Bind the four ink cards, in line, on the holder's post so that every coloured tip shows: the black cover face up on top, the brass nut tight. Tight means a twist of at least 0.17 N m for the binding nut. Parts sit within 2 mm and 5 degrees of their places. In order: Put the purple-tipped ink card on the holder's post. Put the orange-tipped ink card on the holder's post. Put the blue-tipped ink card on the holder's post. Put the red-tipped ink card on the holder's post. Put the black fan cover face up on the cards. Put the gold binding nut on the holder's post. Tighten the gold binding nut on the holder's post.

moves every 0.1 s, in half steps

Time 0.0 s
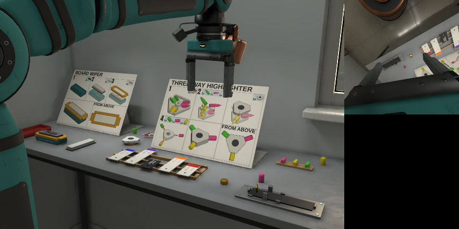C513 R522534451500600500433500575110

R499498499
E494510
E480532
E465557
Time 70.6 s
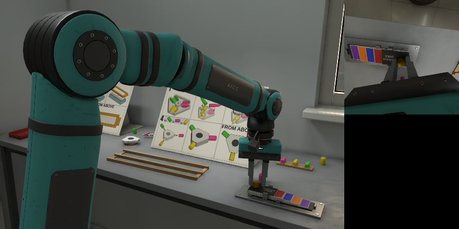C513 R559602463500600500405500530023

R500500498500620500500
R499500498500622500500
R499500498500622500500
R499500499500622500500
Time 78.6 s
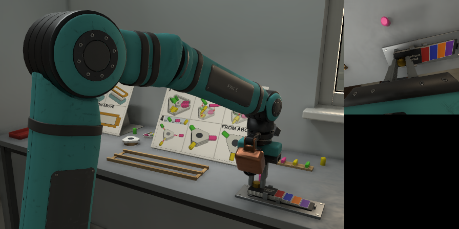C513 R559603463500600500586500449022

R499498498500408500511
R499498498500376500500
R498498501500372500500
R498498500500370500500
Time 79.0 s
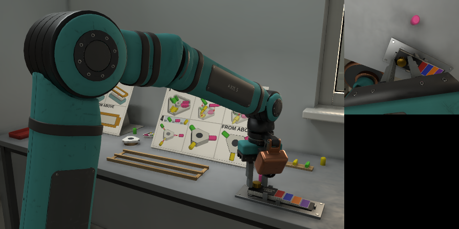C513 R559603462500600500599500514033

R498498500500372498500
R499496497501372498500
R499496497501372498500
R499498499500372500500
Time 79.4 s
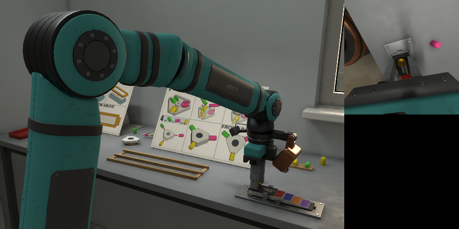C513 R559603462500600500547500588033

R500498500500372500500
R500498500500372500500
R500498498500372500500
R498498498500372500500
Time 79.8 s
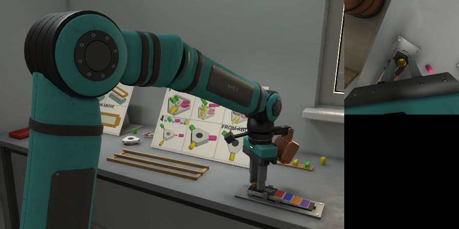C513 R559603463500600499466501594033

R499498498502372500500
R498496499502372501500
R498496499500372500500
R499498498500372500500
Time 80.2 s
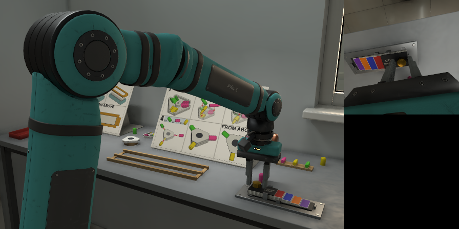C513 R559603463500600500407500538033

R499498498500372500500
R499498498500372500500
R500498498500370500500
R498498500500370500500
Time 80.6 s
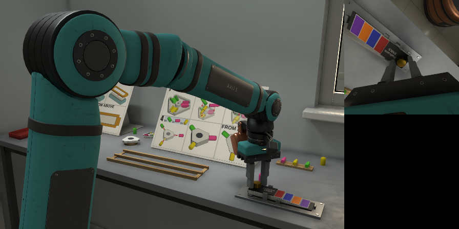C513 R559603463501600500410500456033

R498498499500372500500
R498496499500372500500
R500498497500372500500
R501498497498372501500
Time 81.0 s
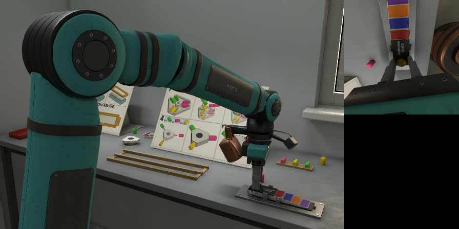C513 R559603462501600500472501404033

R499498498498380501500
R498498500500418500500
R498498500500470500480
R498498500500538500500
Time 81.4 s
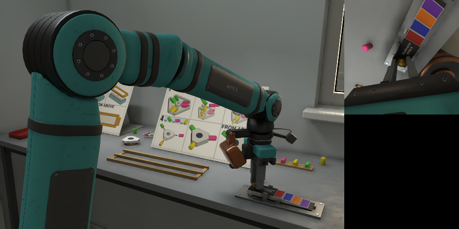C513 R559603463500600500515500401023

R500498498500590500500
R500498498500620500500
R500498498500628500500
R499498498500630500500
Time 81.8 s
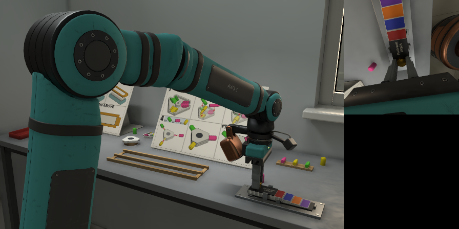C513 R559603463500600500444500417023

R499498498500628500500
R499498498502628499500
R498498499501628498500
R498498499500628500500
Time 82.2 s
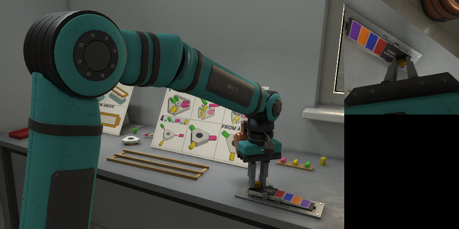C513 R560603463500600500401500487023

R498498500500628500500
R498498498500628500500
R498498498502630500500
R499498498500630500500
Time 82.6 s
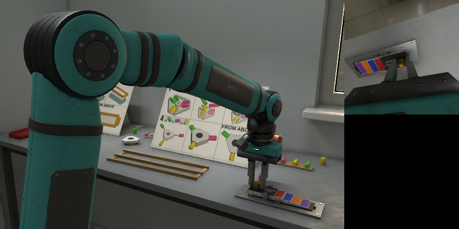C513 R559603462500600500424500565023

R499498498500628500500
R499498499500628500500
R498498499500628500500
R498498499500628500500
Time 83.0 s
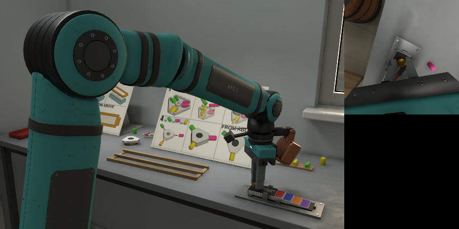C513 R559603462500600500497500600023

R498498500500628500500
R498498498500628500500
R498498499500628500500
R499498498500628500500
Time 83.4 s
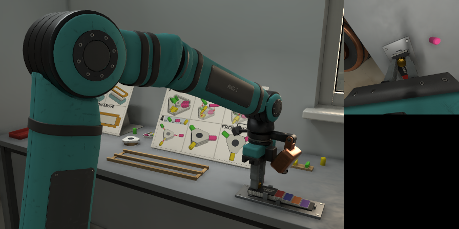C513 R559603462500600500572500569023

R499498498500628500500
R498498499500628500500
R498498499500628500500
R498498500500630500500
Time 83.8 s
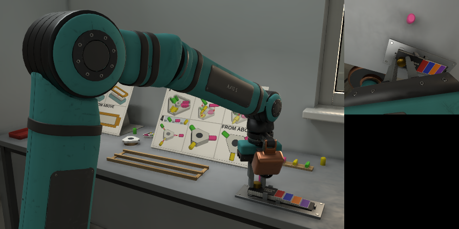C513 R559603462500600500600500493023

R498498500500622500500
R500498498500582500500
R499498498500538500500
hold
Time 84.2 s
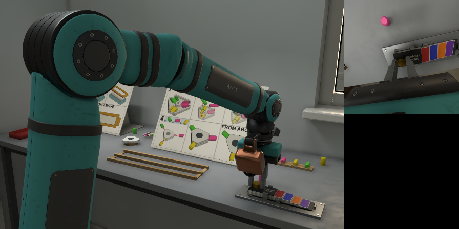C513 R559603462500600500586500448023

hold
hold
R499498498500456500514
R499498498500414500510
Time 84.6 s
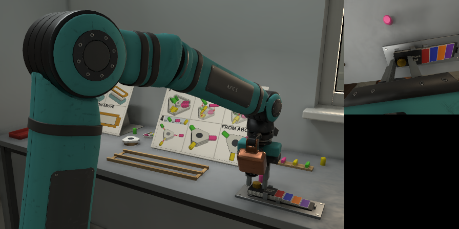C513 R559603462500600500592500462037

R499498498500384500500
R499498498500380500500
R498496500500380500500
R498496500500382500500
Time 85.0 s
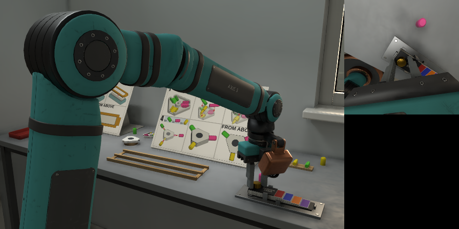C513 R559603462499600500593501537033

R498496499501382498500
R499498497501382498500
R498498499501380498500
R499498498500380500500
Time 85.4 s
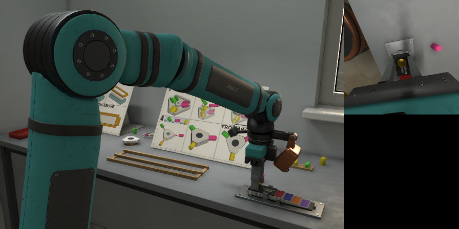C513 R559603462500600500540500592033

R500498500500380500500
R499498498500382500500
R500498498500382500500
R498496498500382500500
